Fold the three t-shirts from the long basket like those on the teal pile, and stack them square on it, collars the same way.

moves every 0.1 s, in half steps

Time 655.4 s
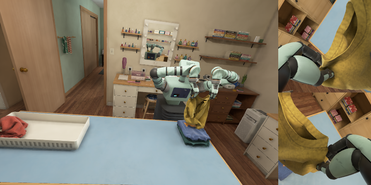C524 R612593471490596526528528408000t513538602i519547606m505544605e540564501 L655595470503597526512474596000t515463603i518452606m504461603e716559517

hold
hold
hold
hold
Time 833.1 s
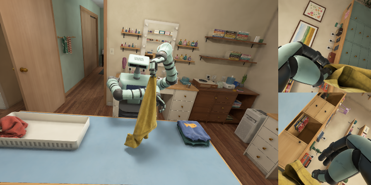C524 R542614438456529415589501454020t513523605i518556605m503556605e473604469 L527543407502587450560539570000t515458600i519450606m504459603e570567484

Rt500498500i500502500m500502500
hold
Rt500498500i500502500m500502500
Ri500502500m500502500
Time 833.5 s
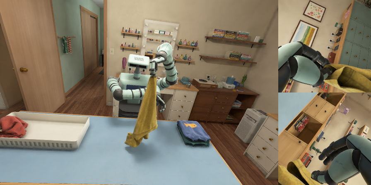C524 R542614438455529415589501454024t512521605i518558605m503558605e473604469 L527544407502587450560539570000t515458600i519450606m504459603e570567484

hold
hold
hold
hold
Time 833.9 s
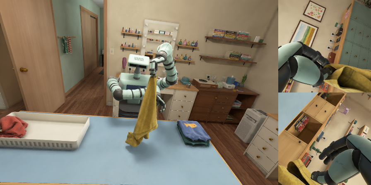C524 R542613438455529415589501454026t512520605i518559605m503559605e473604469 L527543407502587450560539570000t515458600i519450606m504459603e570567484

hold
hold
hold
hold
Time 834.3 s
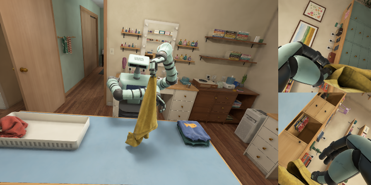C524 R542613438455529415589501454026t512520605i518559605m503559605e473604469 L527544407502587450560539570000t515458600i519450606m504459603e570567484

hold
hold
hold
hold
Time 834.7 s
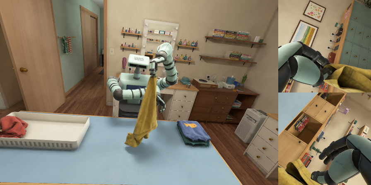C524 R542613438455529415589501454026t512520605i518559605m503559605e473604469 L527543407502587450560539570000t515458600i519450606m504459603e570567484

hold
hold
hold
hold
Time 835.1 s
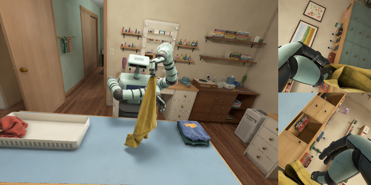C524 R542613438455529415589501454026t512520605i518559605m503559605e473604469 L527543407502587450560539570000t515458600i519450606m504459603e570567484

hold
hold
hold
hold
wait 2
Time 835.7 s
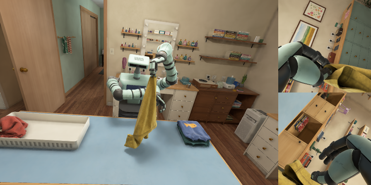C524 R542613438455529415589501454026t512520605i518559605m503559605e473604469 L527543407502587450560539570000t515458600i519450606m504459603e570567484

R499508502500502500500 L499508504
R501520503500504500500 L497520503
R504524501 L499526502
R504524501500502500500 L499524502
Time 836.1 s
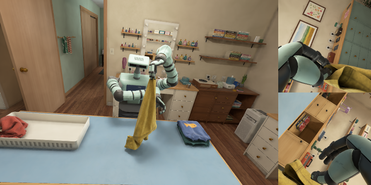C524 R543618438454529416588501452026t512520605i518559605m503559605e474607469 L527548407502587450560539570000t515458600i519450606m504459603e573571482

R502524501 L499524504
R502522501500502500500 L498524506
R502524501500504500500e507506503 L499522504
R504524501 L499522504
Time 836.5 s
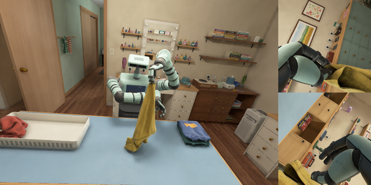C524 R544624438452529417587501450026t512520605i518559605m503559605e476609470 L527554407502587450560539570000t515458600i519450606m504459603e577575481

R504522501500502500500 L497524503
R502520501500502500500 L497522503
R499512502 L499510504
L499502504
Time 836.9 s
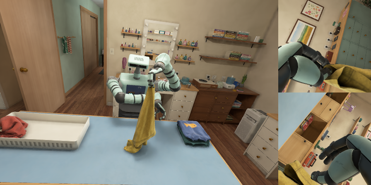C524 R545628437451529418586501449026t512520605i518559605m503559605e477612471 L527559407502587450560539570000t515458600i519450606m504459603e579579480

hold
hold
hold
hold
hold
L497496503
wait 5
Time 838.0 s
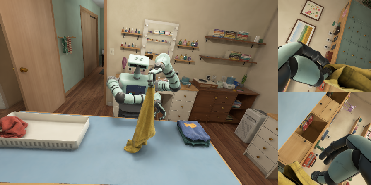C524 R545628438451529418586501449026t512520605i518559605m503559605e477612471 L527559407502587450560539570000t515458600i519450606m504459603e579579480

R493502491498496499500t500499500i500501500m500501500
R491510479497492501500t500498500i500502500m500502500
R488512476497490501500t500496500i500503500m500503500
R488510476497488501500t500498500i500502500
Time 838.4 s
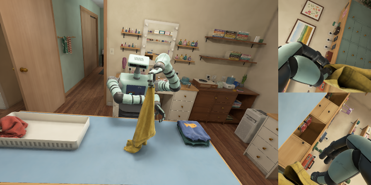C524 R544631433455528415588501453030t512519605i518561605m503561605e473611469 L527559407502587450560539570000t515458600i519450606m504459603e579579480

R490510477497488501500t500496500i500503500m500503500
R490512477496488500500t501498500i500502500
R490512477496488500500t501496500i500503500m500503500
R489510478497490501500
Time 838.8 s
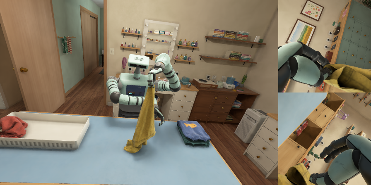C524 R542634427463525410592500462036t513515605i518564605m503564605e467610467 L527559407502587450560539570000t515458600i519450606m504459603e579579480

R492504488499494502500t500498500i500502500
hold
hold
hold
R496500499
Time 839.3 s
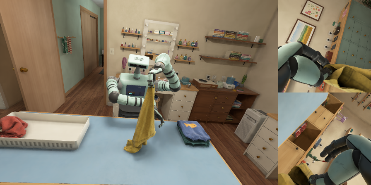C524 R541635425465524409593501464039t513514605i518565605m503565605e465610466 L527559407502587450560539570000t515458600i519450606m504459603e579579480

R491502494e494494500
R490502492
R492502493
R491504494
